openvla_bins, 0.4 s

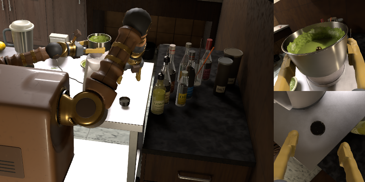R -37 -55 1652, -18 64 74, 92 -16 36, 78. L -188 -208 1708, 81 -17 57, 57 46 -68, 97. Camera 1857, 6 -85 -52

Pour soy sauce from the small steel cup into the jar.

123 155 149 121 129 126 199 128 128 128 128 128 128 217
